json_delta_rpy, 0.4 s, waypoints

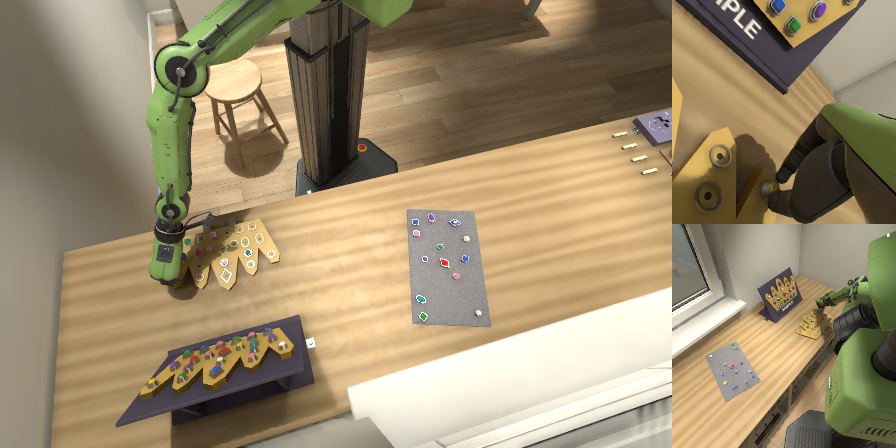R 112 -790 35, -19 -26 -95, 66 -75 7, 2, tips 15 35 124, 16 60 126, 7 44 66, -10 41 59. Base. Camera 579 -661 882, -29 30 -91, 71 71 0

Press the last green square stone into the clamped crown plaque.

{"arm": {"position": {"x": 58.6, "y": 5.4, "z": 25.2}, "rotation": {"roll": -3.9, "pitch": 4.0, "yaw": 6.5}, "grip": 0.13, "thumb": {"thumb_x": 0.0, "thumb_y": -7.0, "thumb_z": 0.0}, "index": {"index_x": -0.9, "index_y": 5.2, "index_z": 0.1}, "middle": {"middle_x": 0.0, "middle_y": 1.0, "middle_z": 4.2}, "ring": {"ring_x": 0.0, "ring_y": -1.0, "ring_z": 6.0}}, "base": {"forward": 0.1, "left": -0.1, "turn_left": 0.0}}
